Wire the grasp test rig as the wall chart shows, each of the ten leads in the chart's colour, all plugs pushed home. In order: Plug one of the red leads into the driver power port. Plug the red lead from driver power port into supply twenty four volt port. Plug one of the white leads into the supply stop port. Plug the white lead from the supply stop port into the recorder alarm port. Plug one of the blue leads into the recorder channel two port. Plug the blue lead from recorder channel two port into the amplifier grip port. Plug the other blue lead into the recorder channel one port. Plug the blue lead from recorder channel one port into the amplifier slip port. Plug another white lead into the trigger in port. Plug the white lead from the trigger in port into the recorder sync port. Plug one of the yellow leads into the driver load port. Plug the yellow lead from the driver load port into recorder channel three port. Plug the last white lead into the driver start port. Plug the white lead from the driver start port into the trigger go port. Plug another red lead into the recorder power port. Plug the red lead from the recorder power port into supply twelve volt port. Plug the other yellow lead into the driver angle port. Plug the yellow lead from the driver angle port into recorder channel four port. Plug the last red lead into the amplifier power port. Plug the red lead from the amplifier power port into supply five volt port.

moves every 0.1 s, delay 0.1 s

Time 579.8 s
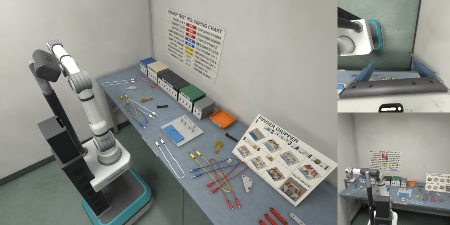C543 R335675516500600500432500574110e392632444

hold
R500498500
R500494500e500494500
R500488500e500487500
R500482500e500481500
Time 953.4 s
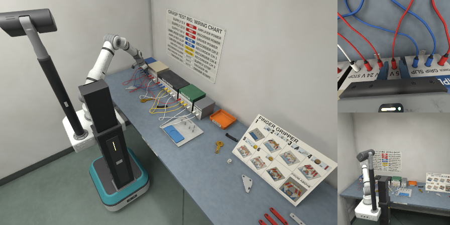C543 R452738642528594520442500581028e406629563

R479454484
R476452482
R474452481
R474455481
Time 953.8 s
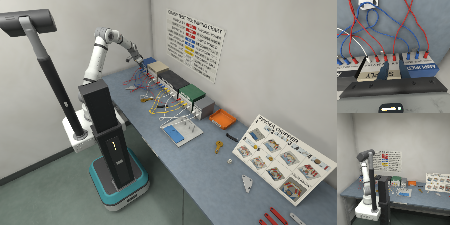C543 R442718635529594520442500581028e399614552

R476459482499501501500
R480467485
R485476489
R492488494
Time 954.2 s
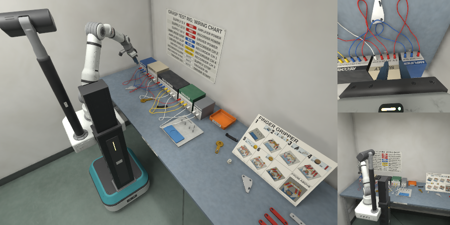C543 R433702628528594520442500582028e392603539

hold
hold
hold
hold
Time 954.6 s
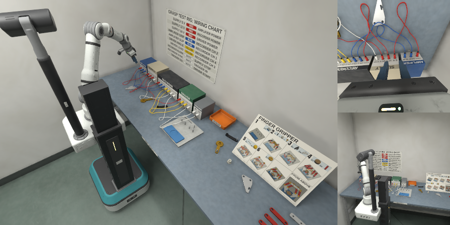C543 R431700627528594519442500582028e390601537

hold
hold
hold
hold
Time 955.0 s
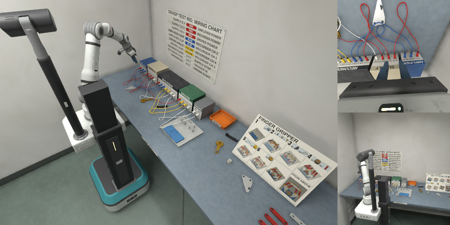C543 R431700627528594519442500582028e390601537

hold
hold
hold
hold
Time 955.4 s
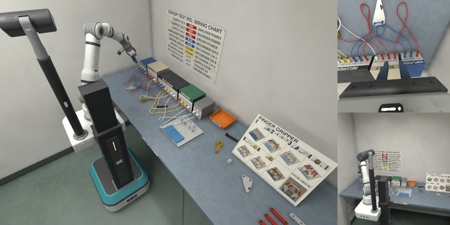C543 R431700627528594519442500582028e390601537

done
